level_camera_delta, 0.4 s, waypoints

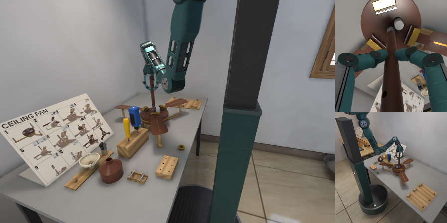R -105 259 944, 0 100 -2, -6 -2 -100, 14, tips 0 -15 151, 13 8 150, -14 8 150. Base. Camera 1249, -1 41 91, 100 3 0

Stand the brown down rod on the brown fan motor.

R501502500500499500487t500522487i474483480m526482480 B500500500
